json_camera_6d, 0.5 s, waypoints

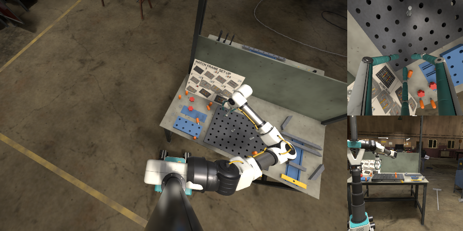R 413 -27 1087, 0 38 93, -100 6 -2, 41, tips 0 -27 199, 23 14 200, -23 13 199. Base. Camera 1968, -1 -36 -93
{"arm": {"position": [0.413, -0.027, 1.087], "rotation": [0.065, 0.924, -0.376, -0.998, 0.060, -0.024], "gripper": 0.041, "thumb": [0.000, -0.027, 0.199], "index": [0.023, 0.014, 0.200], "middle": [-0.023, 0.013, 0.199]}, "base": [0.000, 0.000, 0.000]}

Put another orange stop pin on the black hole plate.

{"arm": {"position": [0.338, -0.129, 1.133], "rotation": [0.134, 0.924, -0.358, -0.991, 0.127, -0.044], "gripper": 0.041, "thumb": [0.000, -0.026, 0.199], "index": [0.023, 0.014, 0.200], "middle": [-0.023, 0.014, 0.199]}, "base": [0.000, 0.000, 0.000]}
